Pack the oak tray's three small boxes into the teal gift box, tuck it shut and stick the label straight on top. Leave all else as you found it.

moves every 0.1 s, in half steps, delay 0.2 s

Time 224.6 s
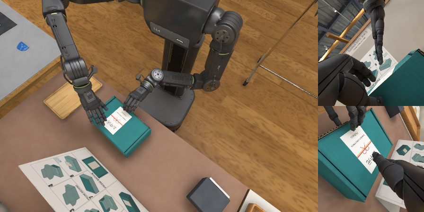C565 R438685331466594496566520427024t547587562i522619584m504628586r485622582l466603572e414613415 L476694336456561434539579547028t513481605i517440605m503441605r490440602l477438592e580701380

L580452448
L583454434
L585456424t500500501e576468446
L584454420e577462442
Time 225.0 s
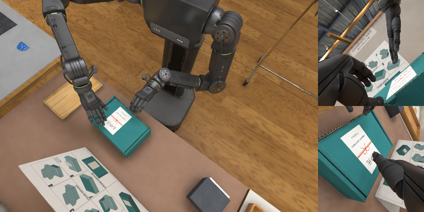C565 R438685331466594495566520427024t547587562i522619584m504628586r485622582l466603572e414613415 L487686330456561434539579547028t513481604i517440605m503441605r490440602l477438592e590699374

L585450421e579454441
L581452425e576448443
L560462447
hold
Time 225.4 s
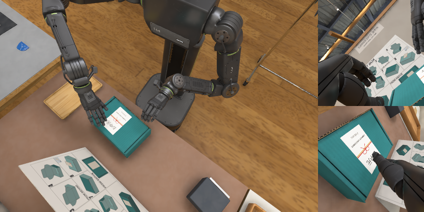C565 R438685331466594496566520427024t547587562i522619584m504628586r485622582l466603572e414613415 L500679318455561435539579547028t513481605i517440605m503441605r490440602l477438592e603692365

hold
hold
hold
hold
